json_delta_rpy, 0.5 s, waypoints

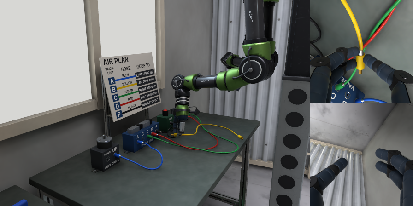R 281 -533 162, 19 -29 -94, 86 51 2, 45, tips 0 -32 146, 12 31 147, -12 30 146. L 347 202 77, 20 -11 -97, -60 77 -21, 6, tips 0 11 144, 12 -11 146, -12 -13 147. Base. Camera -137 1209 516, 50 -83 -25, -86 -51 -2

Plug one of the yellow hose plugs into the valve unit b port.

{"right": {"position": {"x": 0.0, "y": 0.0, "z": -0.1}, "thumb": {"thumb_x": 0.0, "thumb_y": -0.1, "thumb_z": 0.0}, "index": {"index_x": 0.0, "index_y": 0.1, "index_z": -0.1}, "middle": {"middle_x": 0.0, "middle_y": 0.1, "middle_z": -0.1}}, "left": {"position": {"x": 75.1, "y": 75.0, "z": -13.1}, "rotation": {"roll": 7.1, "pitch": 5.7, "yaw": -41.2}, "grip": 0.00, "thumb": {"thumb_x": 0.0, "thumb_y": -24.0, "thumb_z": -13.1}, "index": {"index_x": 0.0, "index_y": 20.2, "index_z": -9.5}, "middle": {"middle_x": 0.0, "middle_y": 21.6, "middle_z": -9.7}}, "base": {"forward": -0.1, "left": 0.0, "turn_left": 0.0}}
